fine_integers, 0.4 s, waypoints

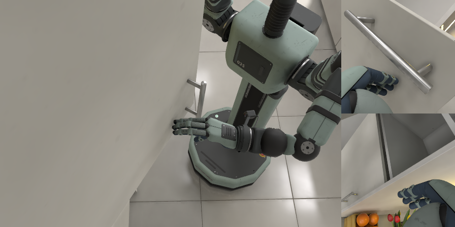R 391 -257 1607, 0 0 -100, 100 0 0, 81, tips 13 -10 103, 18 89 104, 3 90 105, -11 90 102. L 552 75 1437, 53 -67 -52, -33 41 -85, 81, tips 13 10 103, 17 -89 104, 3 -90 105, -11 -90 102. Camera 808 273 2171, -32 -32 -89, -69 72 -1
39129,-25747,160680,22223,22194,-22,8060,1251,-1033,10330,1776,8897,10428,329,8961,10529,-1056,8988,10219,55164,7507,143710,-8225,23564,-13181,8060,1260,1031,10331,1735,-8907,10422,334,-8950,10525,-1056,-9011,10210

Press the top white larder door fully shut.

39109,-25816,160674,22220,22194,-3,8060,1251,-1032,10330,1776,8897,10428,329,8961,10529,-1056,8988,10219,55725,4462,143600,-8521,23182,-13209,8060,1259,1026,10332,1776,-8897,10428,334,-8946,10526,-1057,-9014,10208
